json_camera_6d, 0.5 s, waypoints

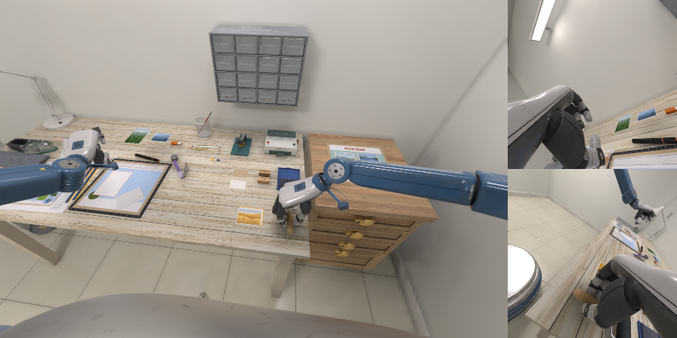R 138 199 786, -1 78 63, -100 -5 4, 18, tips 22 47 176, 30 86 178, 5 85 178, -18 81 172, -40 83 155. L -628 -85 873, -22 9 97, 25 97 -3, 18, tips 24 -39 155, 24 -95 156, 9 -62 105, -14 -57 94, -30 -55 85. Camera 1496, 0 -71 -70
{"right": {"position": [0.138, 0.199, 0.786], "rotation": [-0.066, 0.627, -0.776, -0.998, -0.050, 0.044], "gripper": 0.018, "thumb": [0.022, 0.047, 0.176], "index": [0.030, 0.086, 0.178], "middle": [0.005, 0.085, 0.178], "ring": [-0.018, 0.081, 0.172], "little": [-0.040, 0.083, 0.155]}, "left": {"position": [-0.628, -0.085, 0.873], "rotation": [0.943, -0.233, 0.239, 0.248, 0.968, -0.033], "gripper": 0.018, "thumb": [0.024, -0.039, 0.155], "index": [0.024, -0.095, 0.156], "middle": [0.009, -0.062, 0.105], "ring": [-0.014, -0.057, 0.094], "little": [-0.030, -0.055, 0.085]}}

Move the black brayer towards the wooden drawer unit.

{"right": {"position": [0.154, 0.224, 0.799], "rotation": [-0.066, 0.622, -0.781, -0.998, -0.045, 0.048], "gripper": 0.003, "thumb": [0.022, 0.070, 0.169], "index": [0.029, 0.072, 0.173], "middle": [0.006, 0.080, 0.175], "ring": [-0.018, 0.078, 0.171], "little": [-0.039, 0.083, 0.155]}, "left": {"position": [-0.628, -0.084, 0.874], "rotation": [0.943, -0.233, 0.239, 0.248, 0.968, -0.034], "gripper": 0.018, "thumb": [0.024, -0.038, 0.154], "index": [0.024, -0.094, 0.156], "middle": [0.009, -0.062, 0.106], "ring": [-0.014, -0.057, 0.094], "little": [-0.030, -0.055, 0.085]}}
